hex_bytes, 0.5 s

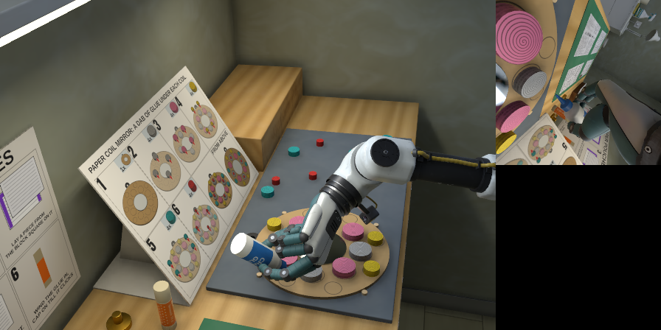R -9 592 658, -93 36 3, 5 22 -97, 29, tips 15 23 124, 24 67 125, 6 68 125, -10 43 56, -22 41 51. Base. Camera 684, -4 53 85, 100 7 0

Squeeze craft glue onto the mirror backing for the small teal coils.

8958308198136AE5FAD95800800800800800800800800800800800800800800800800800800
